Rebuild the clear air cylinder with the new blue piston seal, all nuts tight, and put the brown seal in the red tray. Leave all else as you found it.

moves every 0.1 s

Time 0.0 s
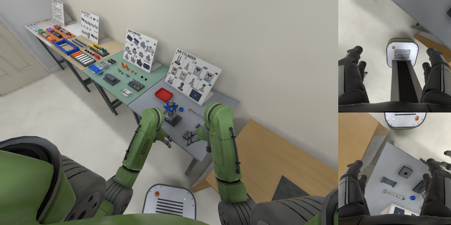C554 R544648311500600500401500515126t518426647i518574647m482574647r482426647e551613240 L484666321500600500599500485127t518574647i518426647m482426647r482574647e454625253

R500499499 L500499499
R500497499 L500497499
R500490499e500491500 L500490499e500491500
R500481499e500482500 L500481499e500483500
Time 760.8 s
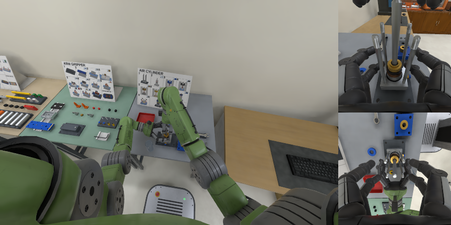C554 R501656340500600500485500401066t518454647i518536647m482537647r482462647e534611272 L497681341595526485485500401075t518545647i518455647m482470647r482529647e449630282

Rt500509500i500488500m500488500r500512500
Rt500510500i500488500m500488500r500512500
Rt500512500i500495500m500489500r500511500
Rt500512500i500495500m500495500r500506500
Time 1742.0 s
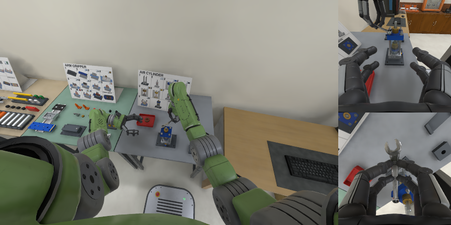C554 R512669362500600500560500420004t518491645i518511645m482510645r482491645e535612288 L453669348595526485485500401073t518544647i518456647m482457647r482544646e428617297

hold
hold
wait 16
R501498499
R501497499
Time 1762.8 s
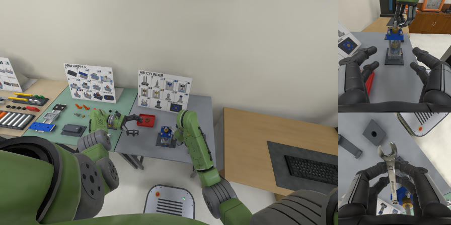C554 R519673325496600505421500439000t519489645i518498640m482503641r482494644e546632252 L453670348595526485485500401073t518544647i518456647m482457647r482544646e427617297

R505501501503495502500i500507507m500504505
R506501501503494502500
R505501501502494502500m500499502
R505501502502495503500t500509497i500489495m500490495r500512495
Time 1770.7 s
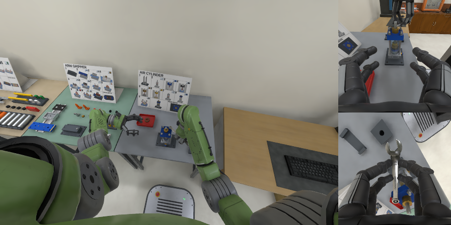C554 R522670328499600501429500430008t519490646i518514646m482512646r482490645e545629256 L453670348595526485485500401073t518544647i518456647m482457647r482544646e428617297

R501498499
hold
hold
R501498499
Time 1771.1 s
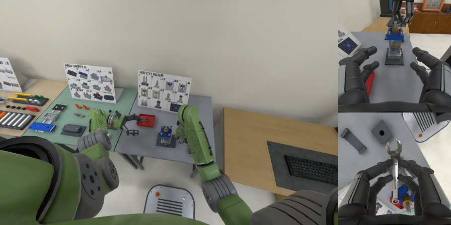C554 R522670328499600501429500430008t519490646i518514646m482512646r482490645e545629256 L453670348595526485485500401073t518544647i518456647m482457647r482544646e427617297

R500496498t499534477i500452462
R500495498
R501495499
R501494499
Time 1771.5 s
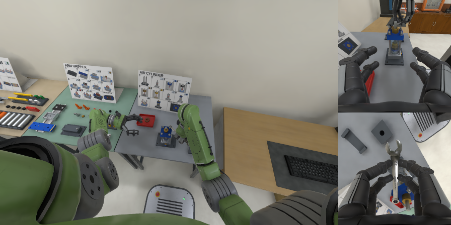C554 R522668328499600501429500430008t518490646i518513646m482512646r482490645e545628256 L453670348595526485485500401073t518544647i518456647m482457647r482544646e428617297

R501493499
R501495499
hold
hold
R501498498
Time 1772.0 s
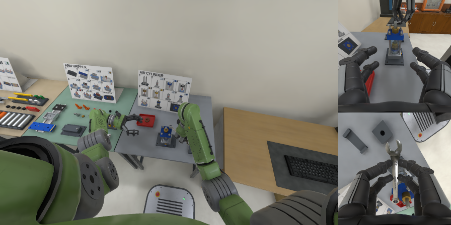C554 R522667328499600501429500430008t518490646i518513646m482512646r482490645e545627257 L453670348595526485485500401073t518544647i518456647m482457647r482544646e427617297

R501496497
R503495495500499500500
R504495492
R505496489499498499500
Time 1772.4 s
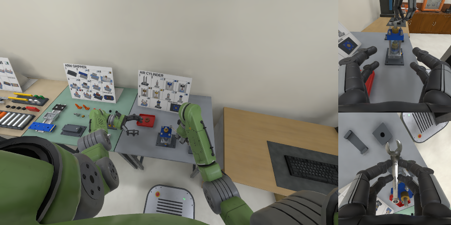C554 R522665326499600501429500429008t518490646i518513646m482512646r482490645e546626255 L453670348595526485485500401073t518544647i518456647m482457647r482544646e428617297

R505497486499497499500
R504498485500497500500
R501499485500497500500
R497500487500496500500e502496490
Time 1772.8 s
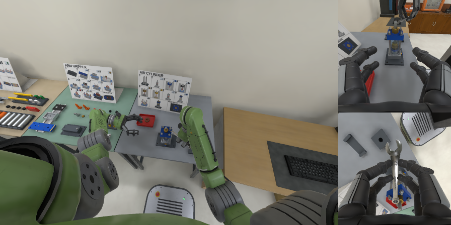C554 R523665320500600500433500426008t518490646i518513646m482512646r482490645e547626251 L453670348595526485485500401073t518544647i518456647m482457647r482544646e427617297

R494500488500496500500
R492499490500497500500
R490500492500497500500t500534478r500544465
R489499495500496500500
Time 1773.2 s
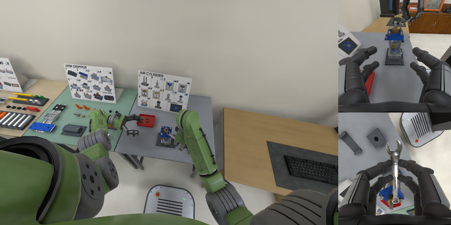C554 R519665317500600501437500423008t518490646i518513646m482512646r482490645e547626248 L453670348595526485485500401073t518544647i518456647m482457647r482544646e427618298

R488499498500496501500
R488499501500497501500
R488500504500497500500
R490499507500497500500
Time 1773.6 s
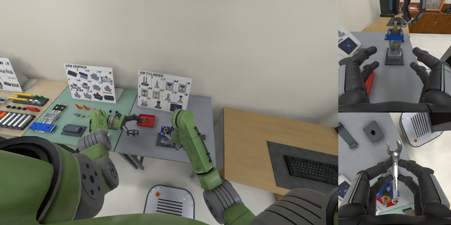C554 R514666318500600500441500419008t518490646i518513646m482512646r482490645e545626250 L453670348595526485485500401073t518544647i518456647m482457647r482544646e427618298

R492500508500497501500
R494501507
R495503506500499500500
R498503504
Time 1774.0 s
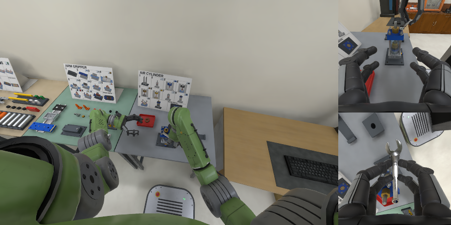C554 R511667321500600500443500418008t518490646i518513646m482512646r482490645e543625254 L453670348595526485485500401073t518544647i518456647m482457647r482544646e428618297

R499503501
hold
hold
hold
R501500498
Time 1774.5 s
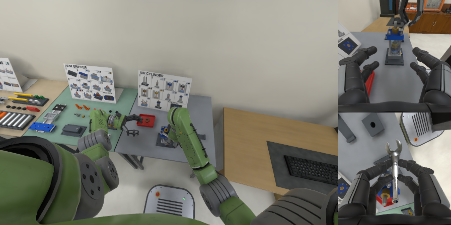C554 R511667322499600500443500418008t518490646i518513646m482512646r482490645e543626254 L453670348595526485485500401073t518544647i518456647m482457647r482544646e428618297

R501502497i500452461
R501503497
R500503497
R500503498
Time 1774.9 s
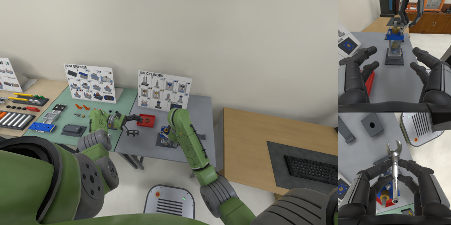C554 R511668321500600500443500418008t518490646i518513646m482512646r482490645e543627254 L453670348595526485485500401073t518544647i518456647m482457647r482544646e427618297

hold
R501501499
R501501499
hold
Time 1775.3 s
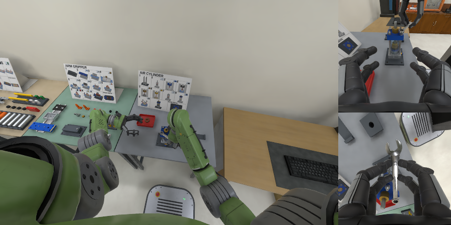C554 R511670321499600500443500418008t518490646i518513646m482512646r482490645e543627254 L453670348595526485485500401073t518544647i518456647m482457647r482544646e428618297

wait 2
R501500499
hold
R501501499
hold
R501501498
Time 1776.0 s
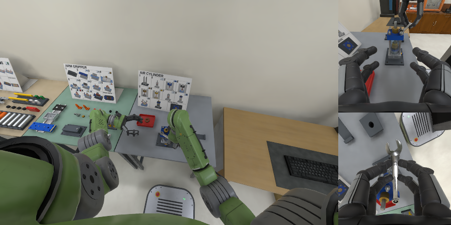C554 R511670321500600500443500418008t518490646i518513646m482512646r482490645e543628254 L453670348595526485485500401073t518544647i518456647m482457647r482544646e427618297

hold
R501501498
R501501499
R501501499t501533479m499452462
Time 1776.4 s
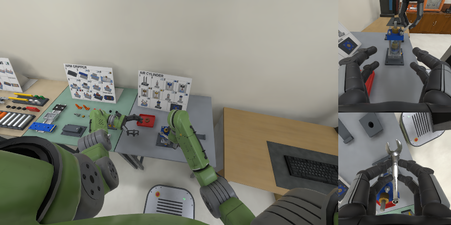C554 R511671321499600500443500418008t518490646i518513646m482512646r482490645e544628253 L453670348595526485485500401073t518544647i518456647m482457647r482544646e427618297

R501501499
hold
R501501499
hold
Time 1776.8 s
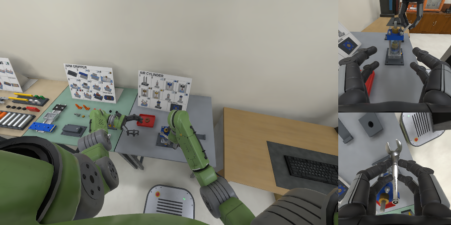C554 R511671321499600500443500418008t519490646i518513646m482512646r482490645e544628253 L453670348595526485485500401073t518544647i518456647m482457647r482544646e428618297

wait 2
R501499498
R501498498
R501498499
hold
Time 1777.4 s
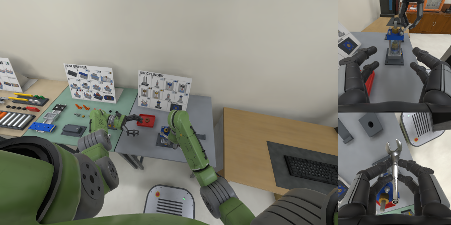C554 R511671321499600500443500418008t519490646i518513646m482512646r482490645e544628253 L453670348595526485485500401073t518544647i518456647m482457647r482544646e428618297

hold
R501500499
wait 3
R501498499
hold
R500497499t499533479i500451460r500544466
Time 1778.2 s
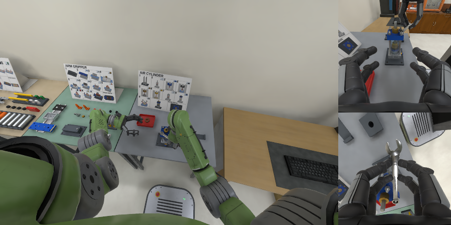C554 R511671321499600500443500418008t519490646i518513646m482512646r482490645e544628254 L453670348595526485485500401073t518544647i518456647m482457647r482544646e428618297

R500497498
R501497499
R501498499
hold
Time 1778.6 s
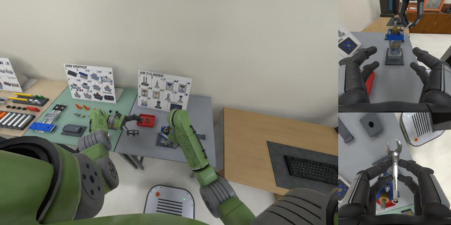C554 R511670321499600500443500418008t518489646i518513646m482512646r482490645e543628254 L453670348595526485485500401073t518544647i518456647m482457647r482544646e427618297

hold
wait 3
R501500499
hold
R501501499
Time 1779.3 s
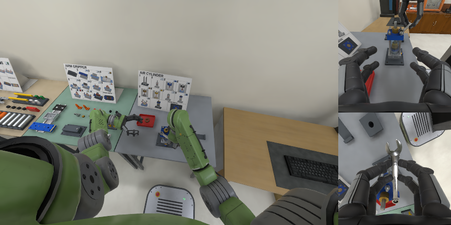C554 R511670321500600500443500418008t518489646i518513646m482512646r482490645e543628254 L453670348595526485485500401073t518544647i518456647m482457647r482544646e427618297

hold
R501501499
hold
R501501499
